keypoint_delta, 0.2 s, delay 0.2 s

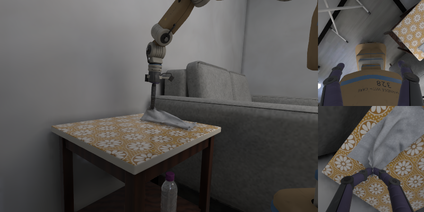R -25 84 755, -3 100 1, 4 1 -100, 0, tips 0 -5 146, 0 9 148. L 92 -268 116, 0 100 0, -9 0 100, 126, tips 0 75 146, 0 -74 147. Camera 650, 0 11 99, 100 -3 0

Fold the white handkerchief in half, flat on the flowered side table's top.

R494480493501499500501499500t500515492i500472485 L500500500
